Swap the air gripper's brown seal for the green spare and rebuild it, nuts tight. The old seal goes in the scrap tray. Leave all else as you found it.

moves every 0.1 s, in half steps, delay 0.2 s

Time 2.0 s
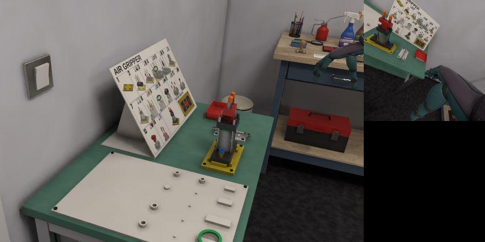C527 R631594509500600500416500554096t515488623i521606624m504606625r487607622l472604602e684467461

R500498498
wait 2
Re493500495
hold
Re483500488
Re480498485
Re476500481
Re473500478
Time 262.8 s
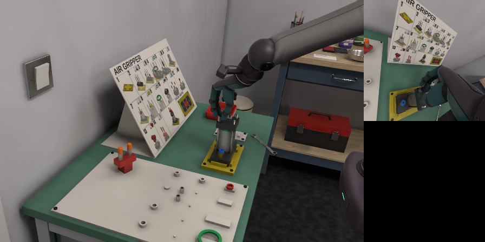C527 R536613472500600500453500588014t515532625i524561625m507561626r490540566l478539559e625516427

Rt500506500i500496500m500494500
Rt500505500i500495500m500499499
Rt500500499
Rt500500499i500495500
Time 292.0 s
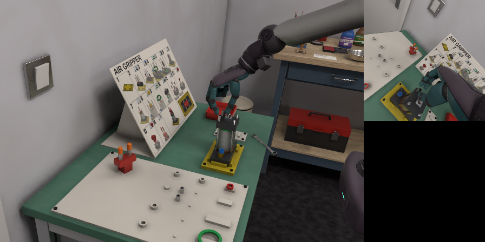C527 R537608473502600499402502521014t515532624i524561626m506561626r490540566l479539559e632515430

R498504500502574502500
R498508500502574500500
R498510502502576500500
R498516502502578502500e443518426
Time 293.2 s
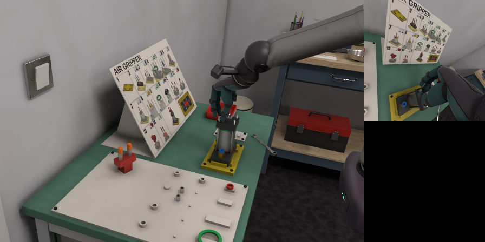C527 R536612472500600501457499590014t515532624i524561626m506561626r490540566l479539559e621519412

hold
Rt500505500i500493500m500494500
Rt499505500i500493500m500494500
Rt500502499i500498499m500499499
Rt500506498i499497498m500498498r500500499
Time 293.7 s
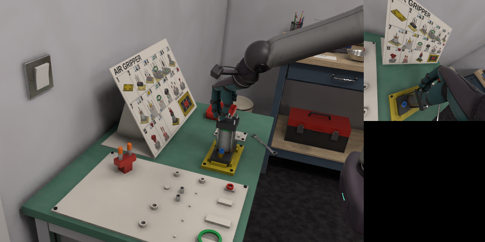C527 R536612472500600501457499590005t516536625i524555626m506556626r490540566l479539559e621519412

Rt501510496i498497498m500496497r500500497l500500497
Rt501509497i499498499m500496498l501500497
R504498502498494500500r500500497
R504500502498476500500t501507498i500497499m500496498r500500497l501501498
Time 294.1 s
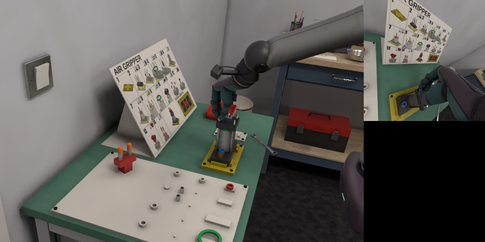C527 R536612472500600501457499590002t515538624i523553625m506556625r490540564l478539558e621519412

R505500505498456498500l500500498
R505500505498444500500i499497499r500500497l500500498
R504498502498440500500t500507498r500500497l500500498
R504498502500442500500t499508498l500501498
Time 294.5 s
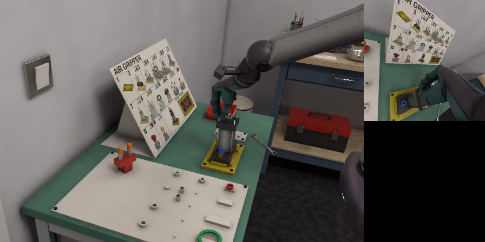C527 R536612472501600500444501583001t516538624i524553625m506555625r490540561l479540555e624517418

R504498502500442500500t499509497i499496498m500496498r500501498l500501498
R504500502500442502500t499510496i499495498l500501498
R504500502500442502500m500495498r500501498
R504498502500444502500r499501499l500501499
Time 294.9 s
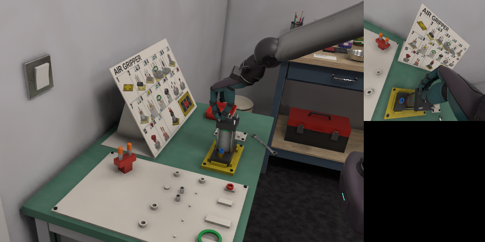C527 R537612472501600499421502561001t517538624i524553625m506555625r490541558l479541552e629516426

R502498502500444502500r499501499
R502498502500444502500
R502498502500442502500
R502498502500442502500t498510497r500502499
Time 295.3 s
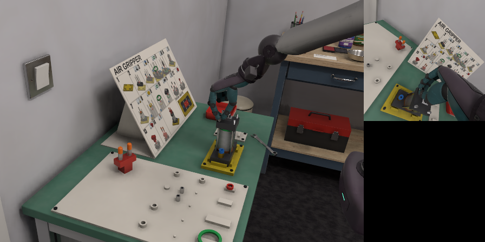C527 R537613472501600499406501534000t517539624i524553625m506555625r490542557l478542551e630516430

R502498502500440502500
R500498502498438502500
R500498502498434502500
R500500502498424502500
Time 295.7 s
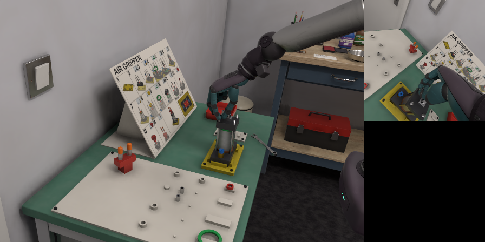C527 R537612473501600500400501503000t516539624i524553625m506555625r490543556l478542551e627516433

R500500502498410502500
R500500502498392502500
R500500502498376502500
R500498502498364502500e401546564
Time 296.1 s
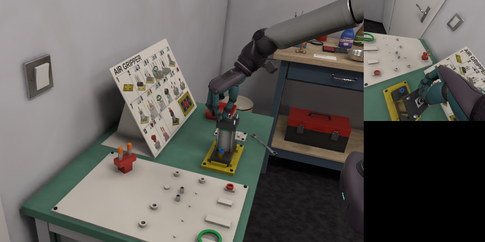C527 R537612473501600500408501461000t516539624i524553625m506555625r490543556l478542551e618518439

R500500502498354500500
R502500500498350500500
R502500500498348500500
R502500500496348498500
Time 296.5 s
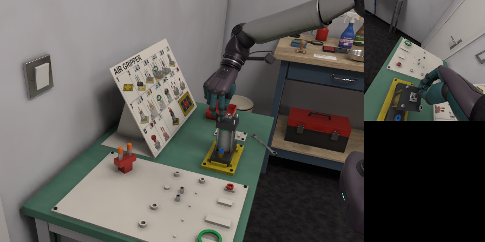C527 R536612473500600501459501409000t516538624i524553625m506554625r490543556l478542551e604526449

R500498500498346498500e419558518
R500500498498346498500e434550510
R502498498498358498500e457536519
R502496498499398496500
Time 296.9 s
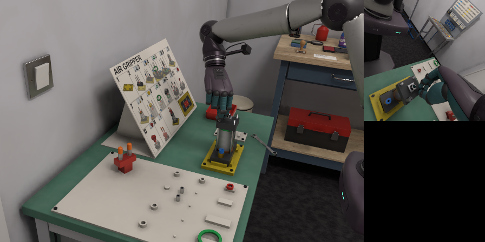C527 R536612473499600500540501408000t516539624i524553625m506555625r490543556l478542551e592534454

R502494500t498511496i499496499
R502494500500476498500
Rt498508497i499497499
Rt498506498i499498499m499496498
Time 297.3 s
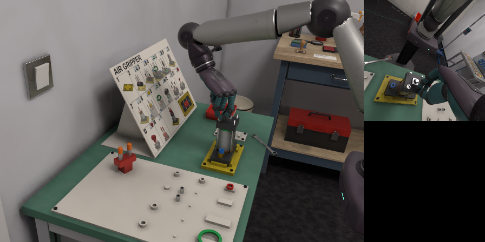C527 R536612473500600499581499441000t515539624i524553625m506555625r490543556l478542551e590536456

hold
Rt499507498
hold
hold
